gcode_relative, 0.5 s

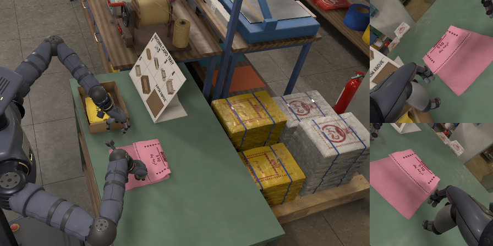R 499 -122 942, -16 0 -99, 95 27 -15, 40, tips 15 20 124, 24 75 126, 7 74 125, -10 40 66, -21 39 60. L 495 159 943, -15 -1 -99, -96 24 15, 45, tips 15 -17 124, 24 -77 125, 6 -77 125, -10 -41 66, -22 -39 59. Base. Camera 245 -1033 2270, 31 62 -72, 93 -34 11

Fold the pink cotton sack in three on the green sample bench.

T1 G91 G1 X36.8 Y17.0 Z-21.8 A0.5 B-4.3 C-2.5 S55.3
T1 M100 (thumb) -0.1 -7.9 0.0
T1 M100 (index) -0.3 7.0 -0.2
T1 M100 (middle) 0.0 8.1 0.0
T2 G91 G1 X34.7 Y-18.2 Z-23.0 A0.2 B-4.7 C3.8 S55.9
T2 M100 (thumb) 0.1 6.1 0.0
T2 M100 (index) -0.4 -6.1 -0.5
T2 M100 (middle) 1.0 -4.9 0.0
